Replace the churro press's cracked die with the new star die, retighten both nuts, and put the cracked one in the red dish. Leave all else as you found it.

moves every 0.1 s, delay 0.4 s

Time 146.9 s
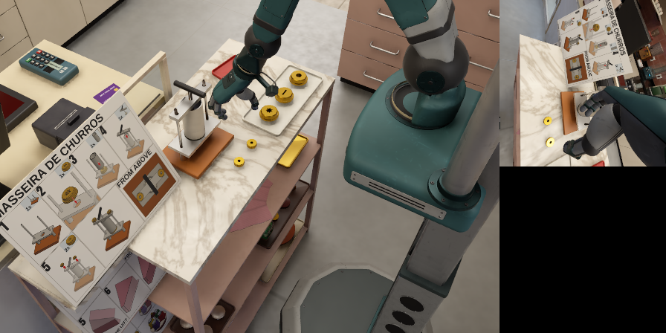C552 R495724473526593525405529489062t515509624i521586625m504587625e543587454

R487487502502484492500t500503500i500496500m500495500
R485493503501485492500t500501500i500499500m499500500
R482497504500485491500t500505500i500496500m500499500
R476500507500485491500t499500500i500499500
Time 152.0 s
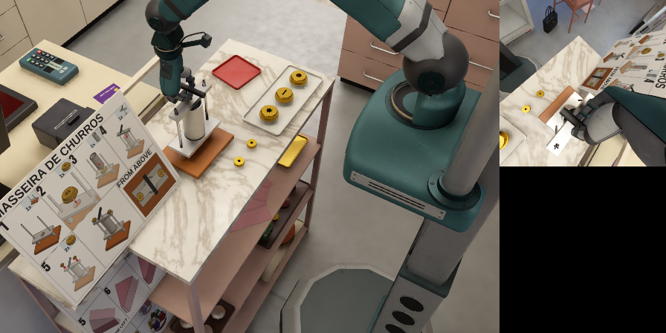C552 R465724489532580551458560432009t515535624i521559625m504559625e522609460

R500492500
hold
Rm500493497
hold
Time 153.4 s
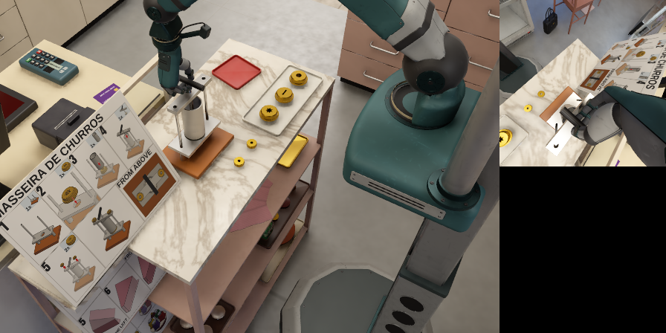C552 R465717489532580551458560432009t515535624i521559626m504559625e524606459

hold
hold
R501494500
R501490500
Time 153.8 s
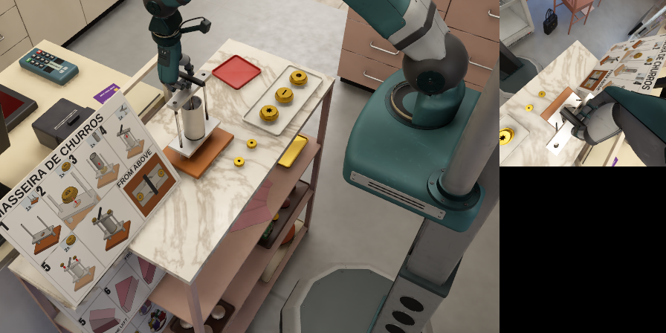C552 R465714489532580551458560432009t515535624i521559626m504559625e526604459

R501486500
R500485500
R499483500
R499484499
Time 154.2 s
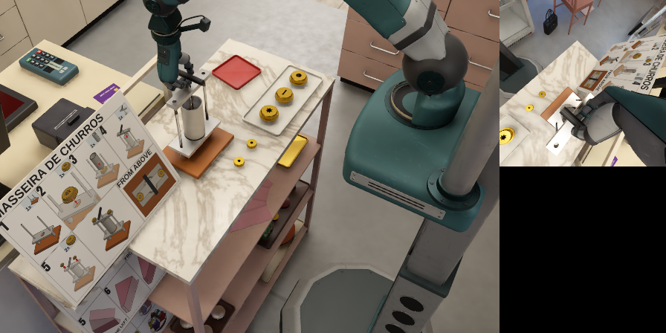C552 R465713489532580551458560432009t515535624i521559626m504559625e526604459

R500484499
R500485499
R500487500
R500491500
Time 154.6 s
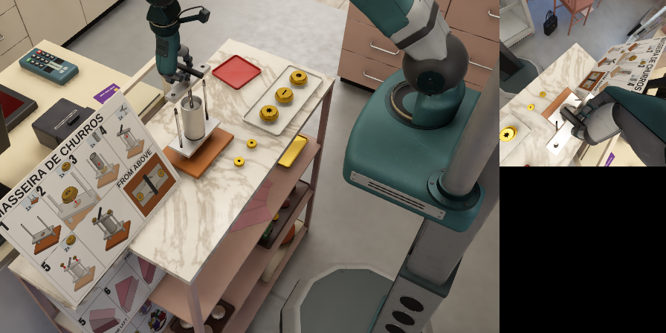C552 R465707489532580551458560432009t515535624i521559626m504559625e528601458

R500494500
hold
hold
hold
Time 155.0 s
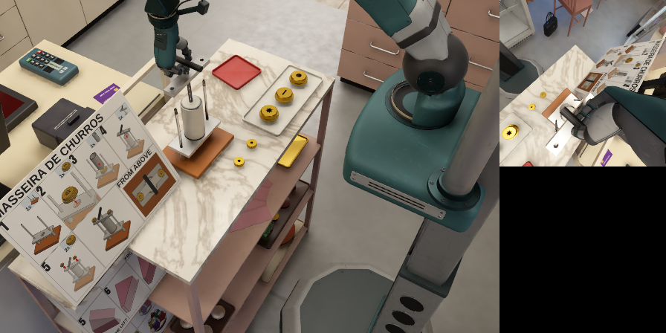C552 R465702489532580551458560432009t515535624i521559626m504559625e529599458

R501494500
R502489499
R503487498
R506489496
R512492492
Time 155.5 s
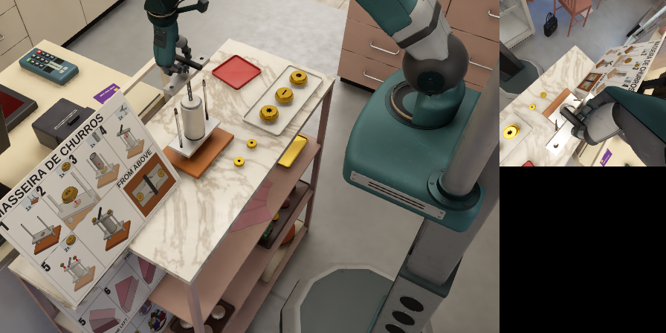C552 R465701489532580551458560432009t515535624i521559626m504559625e530599457

R517494488
R520496484
R520498481
R516501478
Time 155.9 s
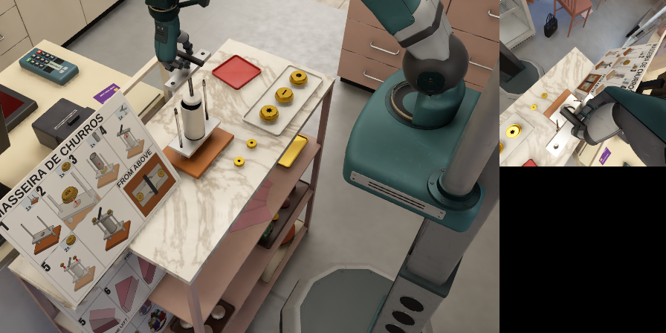C552 R466697488532580551457560432009t516535624i521559626m504559625e532597457

R512504474
R508507468
R505509465
R500511465
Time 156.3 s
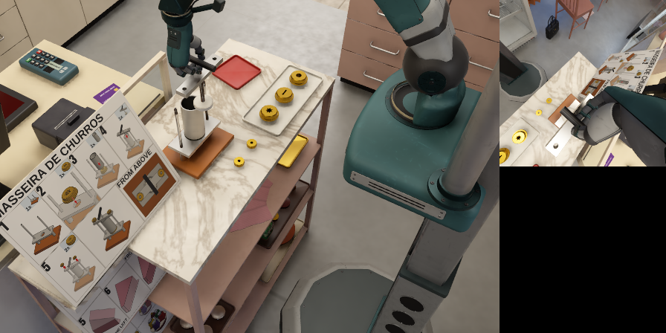C552 R474697482531580551457560432009t516535624i521559626m504559625e537591453

R495513466
R492514467t503518493i499485494m500492496
R491514468
R490516468
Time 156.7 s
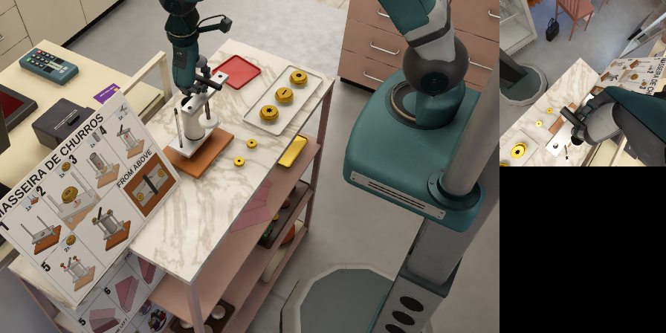C552 R477700469532580551458560432009t516535624i521559626m504559625e539589448

R490518467
R490520468
R490521469
R490522472
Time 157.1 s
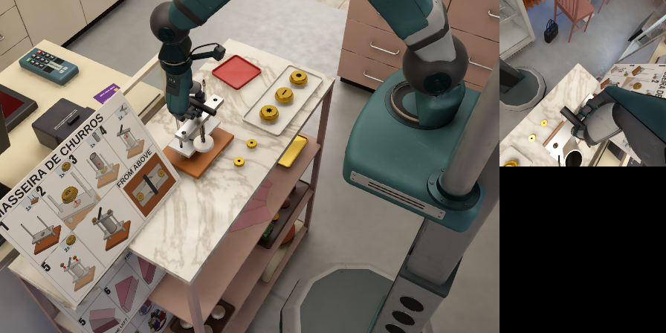C552 R473707455532580551458560432008t516535624i522559626m504559625e535591443

R489521474
R489521476
R489520478
R491521480
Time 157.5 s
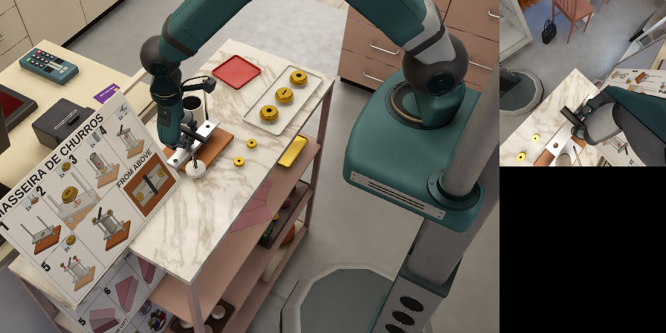C552 R469716442532580551458560432008t516535624i522559626m504559625e528597437

R492521482
R492521485
R492521487
R494521488
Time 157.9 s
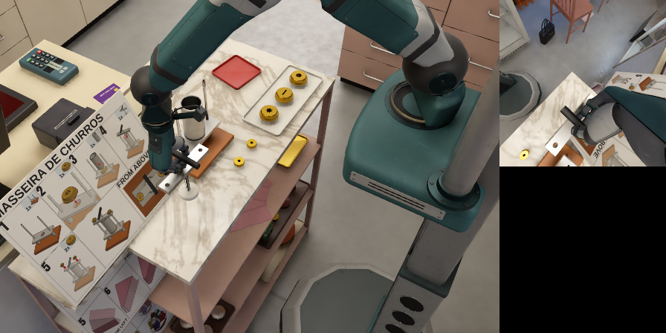C552 R465725433532580551458560432008t516535624i522559626m504559625e522604433

R495519489
R496517491
R497516492
R498513494t501517494i498484494
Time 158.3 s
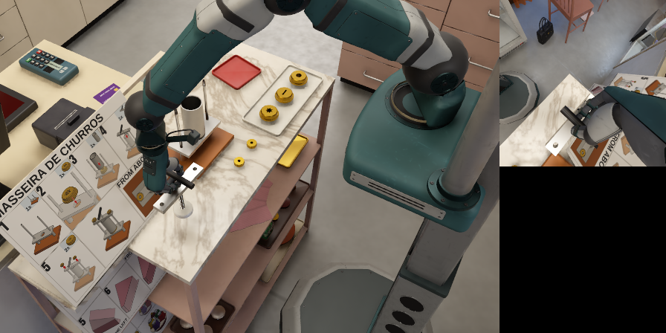C552 R461734427532580551458560432008t516535624i522559626m504559625e516612429

R499510496
R499505498
hold
hold
